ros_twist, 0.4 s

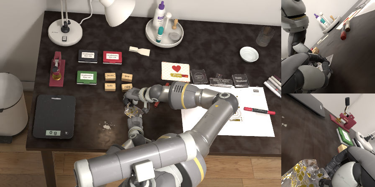R 574 -415 773, 9 2 -100, 96 26 9, 3, tips 13 32 103, 17 48 104, 4 46 105, -11 46 102, -23 48 92. L 478 -368 751, 25 -25 -94, -63 69 -35, 0, tips 27 -65 80, 25 -90 103, 5 -33 54, -8 -32 50, -18 -32 46. Camera -20 426 2360, 31 -48 -82, -72 -68 12

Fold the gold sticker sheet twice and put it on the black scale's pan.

right_twist: {linear: {x: 0.005, y: 0.003, z: 0.001}, angular: {x: 0.00, y: 0.00, z: 0.06}}
right_gripper: {position: 0.027}
right_thumb: {thumb_x: 0.000, thumb_y: -0.039, thumb_z: 0.001}
right_index: {index_x: 0.000, index_y: 0.021, index_z: 0.003}
right_middle: {middle_x: 0.000, middle_y: 0.028, middle_z: 0.000}
right_ring: {ring_x: 0.000, ring_y: 0.025, ring_z: 0.000}
right_little: {little_x: 0.000, little_y: 0.026, little_z: 0.000}
left_twist: {linear: {x: -0.037, y: 0.009, z: 0.023}, angular: {x: 0.00, y: 0.00, z: 0.00}}
left_gripper: {position: 0.000}
left_thumb: {thumb_x: 0.000, thumb_y: 0.000, thumb_z: 0.000}
left_index: {index_x: 0.000, index_y: -0.014, index_z: -0.006}
left_middle: {middle_x: 0.000, middle_y: 0.000, middle_z: 0.000}
left_ring: {ring_x: 0.000, ring_y: 0.000, ring_z: 0.000}
left_little: {little_x: 0.000, little_y: 0.000, little_z: 0.000}
